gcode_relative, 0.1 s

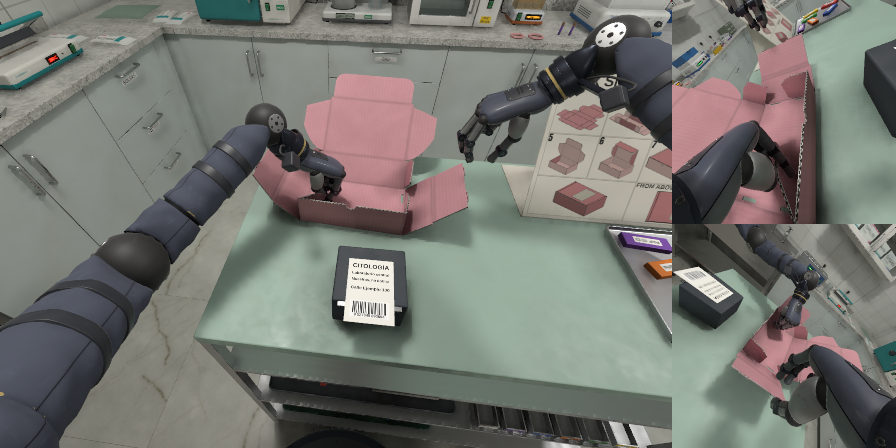R 603 -276 1036, 5 3 -100, 17 99 4, 26, tips 15 27 124, 23 67 126, 6 68 125, -10 40 66, -21 39 59. L 611 16 898, -13 -3 -99, -33 95 2, 0, tips 4 -52 118, 20 -32 116, 6 -45 63, -11 -43 55, -22 -42 51. Base. Head 0 49. Camera 127 0 1382, 66 0 -75, 0 -100 0

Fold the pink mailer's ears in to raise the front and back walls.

T1 G91 G1 X15.9 Y15.6 Z-1.0 A-0.7 B-1.8 C-0.4 S27.4
